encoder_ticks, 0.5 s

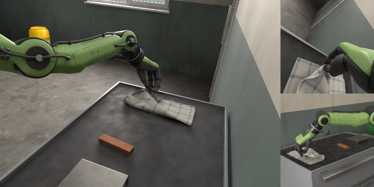R joints 56 30 38 -59 -7, 670 -546 40, -12 -33 -94, 94 -34 0, 0, tips 15 50 121, 23 59 127, 3 53 125, -12 48 122. Torso joints 774. Camera -32 -738 391, 85 28 -46, 35 -93 8
2689,2389,2479,1377,1968,0,15,50,121,23,59,127,3,53,125,-12,48,122,774

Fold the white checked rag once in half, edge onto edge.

2701,2388,2454,1404,1980,0,17,60,116,20,42,120,4,47,122,-12,48,122,774
